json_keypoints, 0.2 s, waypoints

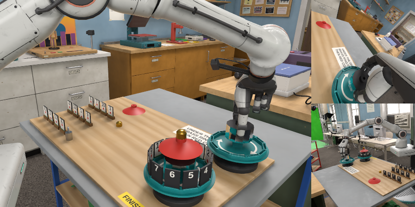R 810 81 141, -1 0 -100, 57 82 -1, 74, tips 22 17 177, 34 113 178, 9 112 178, -15 61 80, -31 60 72. Base. Camera 335 -515 465, 29 89 -34, 95 -31 2
{"arm": {"points": [811.7, 80.5, 260.6, 783.5, 41.9, 140.9, 837.0, 119.7, 140.4], "thumb": [22.0, 16.8, 176.9], "index": [33.9, 112.9, 178.2], "middle": [9.0, 112.3, 178.2], "ring": [-14.5, 60.9, 79.7], "little": [-31.3, 59.7, 72.0]}, "base": [0.0, 0.0, 0.000]}

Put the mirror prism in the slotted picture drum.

{"arm": {"points": [811.4, 80.9, 246.5, 787.5, 48.4, 126.6, 832.6, 114.1, 126.3], "thumb": [23.3, 32.9, 175.8], "index": [33.0, 104.4, 177.9], "middle": [8.9, 104.2, 176.1], "ring": [-14.8, 61.2, 79.6], "little": [-30.7, 59.6, 71.9]}, "base": [-0.2, 0.1, 0.000]}
